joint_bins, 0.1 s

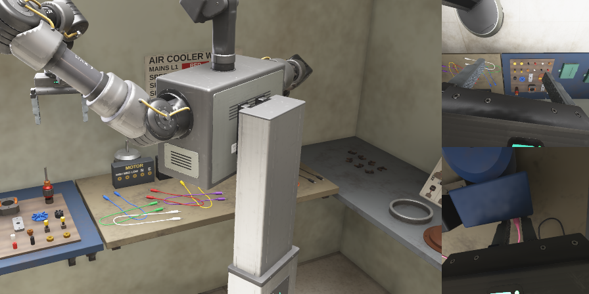R joints 65 77 -118 62 -29 12 -67, 356 -761 53, 19 -9 -98, -44 -90 0, 21. L joints 154 45 -121 134 -73 42 133, 359 302 506, 0 0 -100, 64 77 0, 110. Torso joints 865. Base. Camera -736 1063 969, 55 -74 -39, -80 -60 2

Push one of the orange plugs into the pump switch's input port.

130 130 128 130 126 127 127 48 128 128 128 128 128 128 128 255 128 128 128 128
